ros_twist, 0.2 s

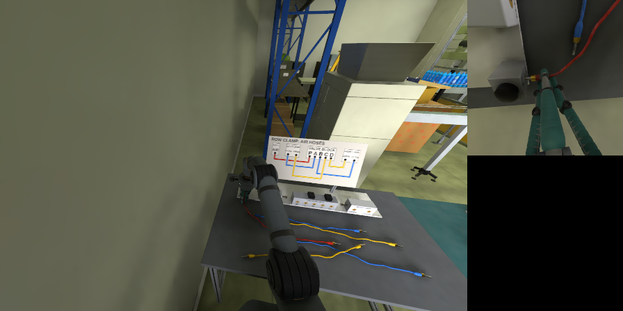R 674 233 50, 0 10 -100, -75 -66 -6, 18. Base. Camera 25 184 856, 80 14 -58, 17 -99 0

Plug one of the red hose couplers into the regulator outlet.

twist: {linear: {x: 0.053, y: -0.001, z: 0.006}, angular: {x: 0.00, y: 0.00, z: 0.00}}
gripper: {position: 0.011}
cmd_vel: {linear: {x: 0.000, y: 0.000}, angular: {z: 0.00}}
